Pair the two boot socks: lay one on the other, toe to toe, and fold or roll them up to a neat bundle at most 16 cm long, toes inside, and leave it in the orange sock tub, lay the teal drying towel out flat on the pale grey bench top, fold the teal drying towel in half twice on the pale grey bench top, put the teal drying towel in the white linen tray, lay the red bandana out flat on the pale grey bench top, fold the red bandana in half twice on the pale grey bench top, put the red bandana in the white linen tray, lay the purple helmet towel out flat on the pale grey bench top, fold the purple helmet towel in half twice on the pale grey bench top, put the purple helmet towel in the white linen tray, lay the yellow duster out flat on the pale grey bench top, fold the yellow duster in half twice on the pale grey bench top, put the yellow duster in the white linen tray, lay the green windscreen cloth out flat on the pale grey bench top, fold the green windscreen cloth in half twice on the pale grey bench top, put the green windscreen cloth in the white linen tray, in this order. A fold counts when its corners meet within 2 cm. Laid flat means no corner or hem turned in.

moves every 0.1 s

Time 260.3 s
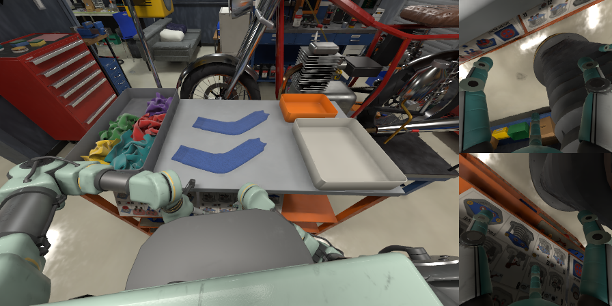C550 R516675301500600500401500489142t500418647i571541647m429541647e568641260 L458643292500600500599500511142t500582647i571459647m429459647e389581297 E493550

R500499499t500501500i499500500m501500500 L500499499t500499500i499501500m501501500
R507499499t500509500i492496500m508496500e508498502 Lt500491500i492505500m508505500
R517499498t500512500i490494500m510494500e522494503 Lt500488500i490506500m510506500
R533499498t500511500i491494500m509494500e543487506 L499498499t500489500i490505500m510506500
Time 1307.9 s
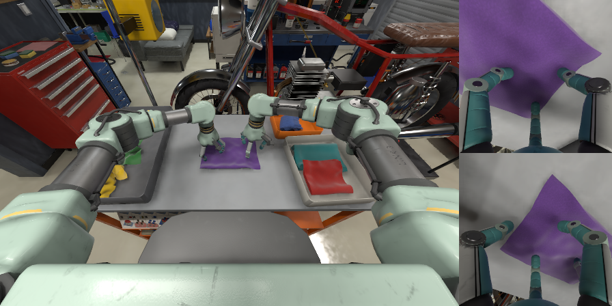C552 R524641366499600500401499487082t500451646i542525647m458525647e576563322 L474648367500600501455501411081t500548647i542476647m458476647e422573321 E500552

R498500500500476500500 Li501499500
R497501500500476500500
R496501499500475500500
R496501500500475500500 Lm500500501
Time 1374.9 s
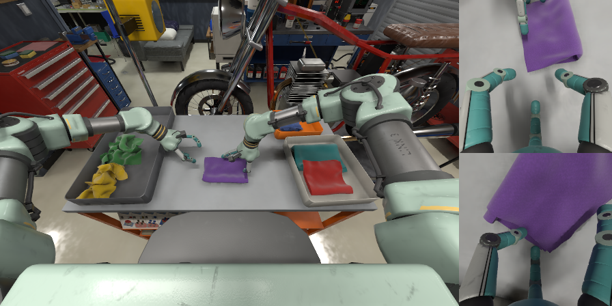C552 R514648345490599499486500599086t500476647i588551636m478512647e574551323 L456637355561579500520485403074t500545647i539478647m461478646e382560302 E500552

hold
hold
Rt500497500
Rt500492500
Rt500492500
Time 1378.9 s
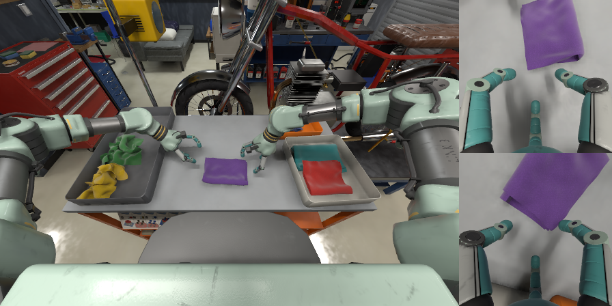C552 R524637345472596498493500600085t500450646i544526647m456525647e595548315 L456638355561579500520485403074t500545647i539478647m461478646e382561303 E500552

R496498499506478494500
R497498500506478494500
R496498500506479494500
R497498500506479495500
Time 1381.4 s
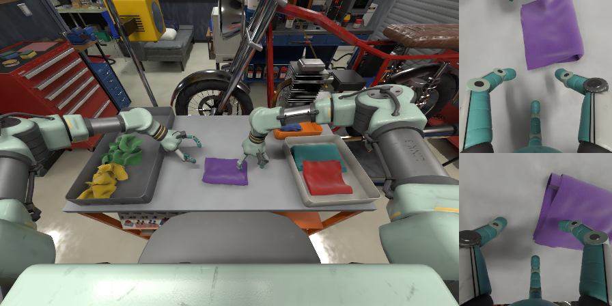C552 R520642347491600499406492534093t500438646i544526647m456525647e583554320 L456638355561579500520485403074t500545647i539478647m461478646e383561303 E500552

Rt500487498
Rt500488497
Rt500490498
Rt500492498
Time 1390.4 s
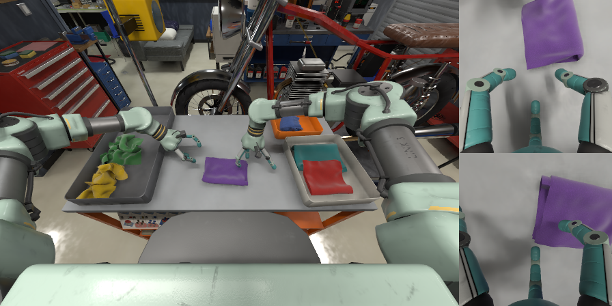C552 R520640347492599485411500546110t500388628i544525647m477513646e578553322 L456637355561579500520485403074t500545647i539478647m461478646e382560302 E500552

R501493496509519494500
R502494495509519494500
R502495495509519494500e494481501
R502497496508516495500e493484501
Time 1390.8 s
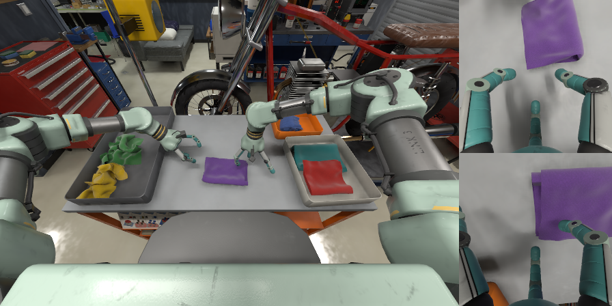C552 R520639347497600496423501564110t500388628i544525647m478513646e577547322 L456638355561579500520484403074t500545647i539478647m461478646e382561302 E500552

R502498497506512496500e493488501
R501499498504507498500e495495501
R501499498
hold
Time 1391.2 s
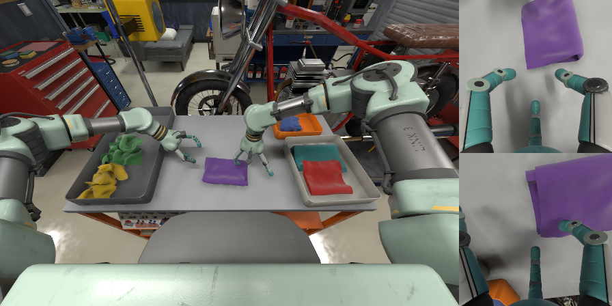C552 R520639346500600500429499570110t500388628i544525647m478513646e576544322 L456638355561579500520485403074t500545647i539478647m461478646e383561303 E500552

hold
hold
hold
Rt500515511i509505499m498501500
Rt500513510
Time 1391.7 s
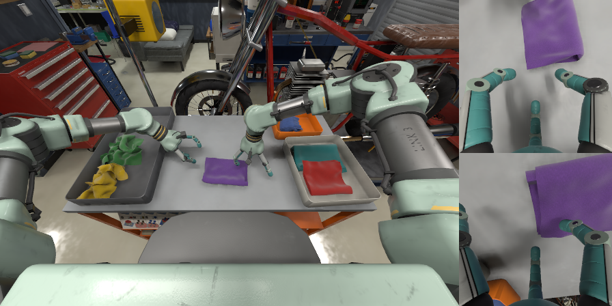C552 R520639346500600500429499570108t500395634i547527647m477513646e576544322 L456638355561579500520485403074t500545647i539478647m461478646e383561303 E500552

Rt500512508i509505499
Rt500512507i509505499
Rt500513507i509505498
Rt500513506i509505498
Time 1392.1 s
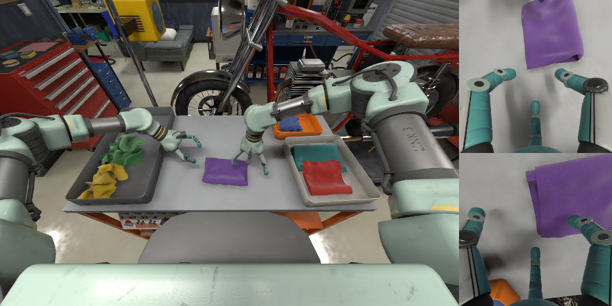C552 R520639346500600500429499570107t500411643i558533645m476514646e576544322 L456638355561579500520485403074t500545647i539478647m461478646e383561303 E500552

Rt500513506i509505498
Rt500514505i508505498
Rt500514504i507504498
Rt500514504i506503498
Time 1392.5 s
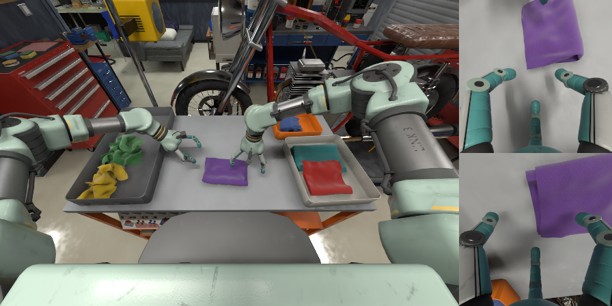C552 R520639346500600500429499570103t500428649i567539643m476514646e576544322 L456638355561579500520485403074t500545647i539478647m461478646e383561303 E500552

Rt500514503
Rt500515502i503502499
Rt500515502i502502500
Rt500515501i502501500
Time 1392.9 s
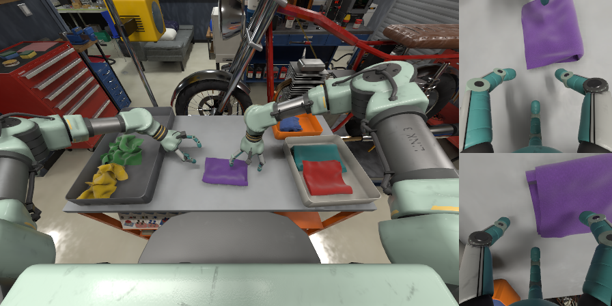C552 R520639346500600500429499570094t500446652i571541642m476514646e576544322 L456638355561579500520485403074t500545647i539478647m461478646e383561303 E500552

R501499499500502500500t500515500i502501500
R500499499500504501500t500512499i503501500
R500499499499507501500t500509499
R499499498499510502500t500508498i503502499
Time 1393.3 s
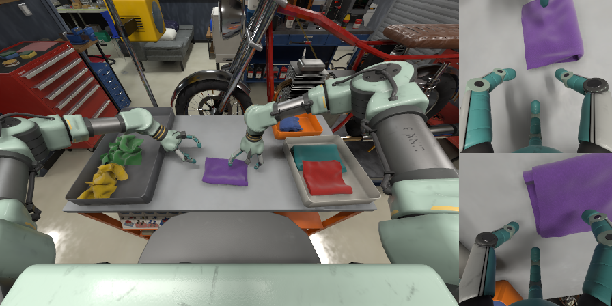C552 R520639346499600500432499574086t500461651i574542642m476514646e576544322 L456638355561579500520485403074t500545647i539478647m461478646e383561303 E500552

R499499498499512502500t500507498i503502499
R499499498499513502500t500506498i503502499
R499499498499513502500t500505497
R499500499499513502500t500505497i503502499
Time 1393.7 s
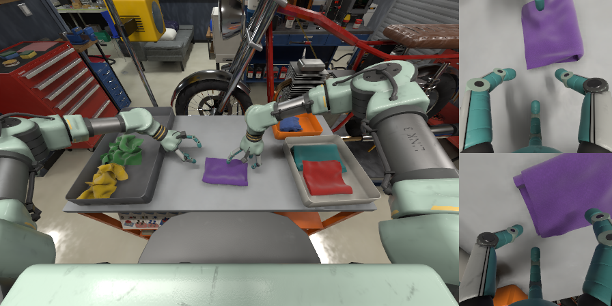C552 R519639346497600499444499583083t500469648i577544641m476514646e576544322 L456638355561579500520485403074t500545647i539478647m461478646e383561303 E500552

R499500499499513502500t500504498
R499499499499514502500i503501499
R499499498499514502500i503501499
R499499499499514502500i503501499
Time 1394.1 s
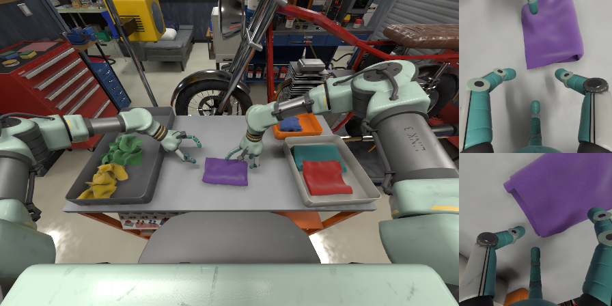C552 R518640346494600498457499590084t500472647i581546639m476514646e576544322 L456638355561579500520485403074t500545647i539478647m461478646e383561303 E500552

R499500499499513502500i502502499
R499500499499513502500i502502499
R498500498499513502500i502502499
R498500498499514502500i502501499
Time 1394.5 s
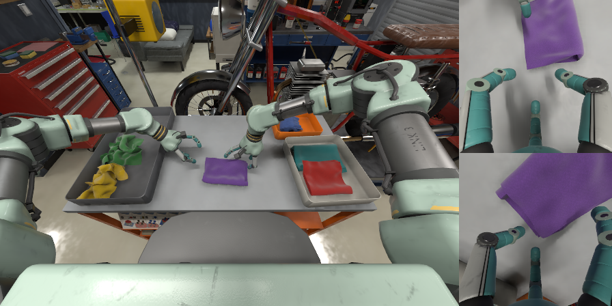C552 R517640346492600498471500596086t500472647i583548638m476514646e576544322 L456638355561579500520485403074t500545647i539478647m461478646e383561303 E500552

R499499498500512502500i503501499
R499499499500510502500i503501499
R499499499500507502500i503501499
R500499499i503502498
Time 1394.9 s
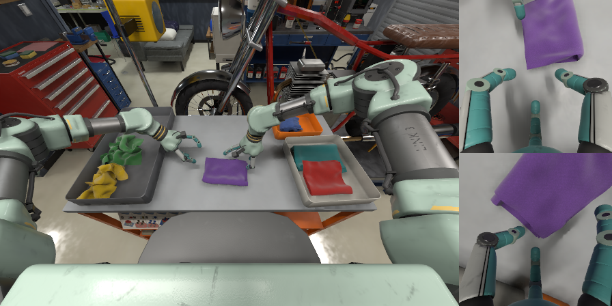C552 R517640346490599499482499598089t500472647i587550637m476514646e577543322 L456638355561579500520485403074t500545647i539478647m461478646e383561303 E500552

hold
R501498499500500500500
hold
hold
R509496497501501502500t500484500i476486511m485509500 L507497496501500504500t500496500i496502500m504502500
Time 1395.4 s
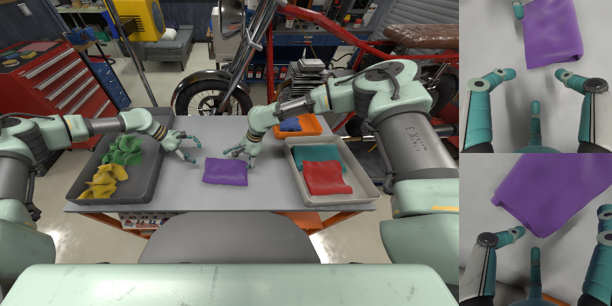C552 R517640346490599498482500598090t500472647i589551635m476514646e577543322 L456638355561579500520485403074t500545647i539478647m461478646e383561303 E500552

R519493495501503505500t500476500i460477512m479512500 L514496494502501508500t500495500
R533490493502505508500 L525494490503502514500t500495500i496502500m504502500
R541488490503506511500i476486502 L532494487503502519500t500495500i496503500m504502500
R544489488503507513500 L538494484503503521500t500496500i496503500m504502500
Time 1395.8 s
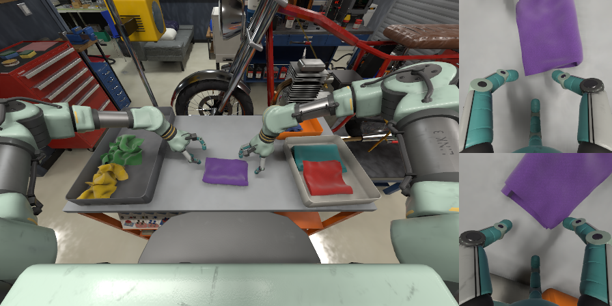C552 R525638345483598501487497599091t500449647i550529647m456525647e589543317 L462637353551586501520489403064t500539647i535480647m465480647e388554307 E500552

R542492485502508514500 L541496483503503522500e553463533
R539494483500509515500 L543498483503503521500t500493499i491505498m509505498e559473532
R536496480498509517500 L546500483502503520500t500497499i496502499m503502499
R533496478496509518500 L547502483501504519500t500501500i500499500m500500501
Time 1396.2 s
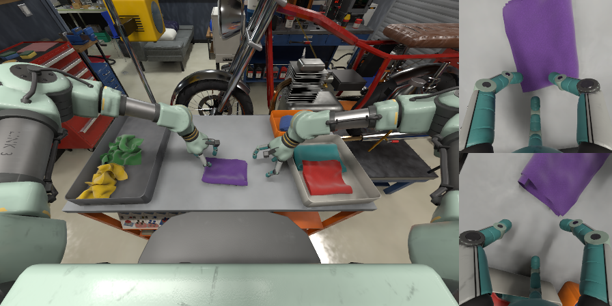C552 R538635339464593504498495600089t500448647i546526647m455526646e609546305 L476637347527596503518498402049t500533646i528484645m472483645e404542317 E500552

R530497477496508519500 L545502483500504518500m497498501e568493523
R523498477498505516500e538518460 L536503485500503516500i503498501e559499517
R515498479502500514500e529515466 L526504488500502513500
R507498481507493509500 L515504492500501508500
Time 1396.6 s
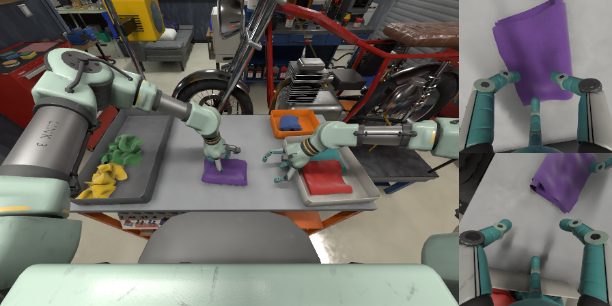C552 R544634332448585505504496600089t500448647i546526647m455526646e622551291 L487638343509600502515501401056t500536646i531482647m469482647e424539324 E500552

R504498484511487505500 L508504495499501504500
R502499485514484503500 L505504496499500502500
R502499486515483502500 L504503497
R502499485515482502500 L505502497500500501500
